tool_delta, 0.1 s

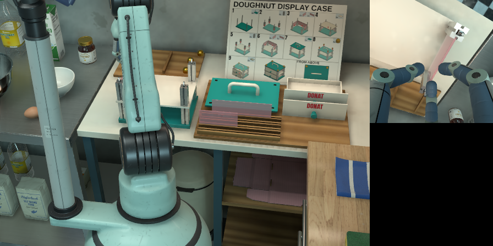R -215 878 1485, 2 100 -1, -96 2 27, 25, tips 0 -21 146, 18 10 146, -18 11 146. Base. Camera 1088, -2 61 79, 100 3 0

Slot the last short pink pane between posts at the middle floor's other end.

R501467498500500517499t500500500i500500500m500500500 B500500500
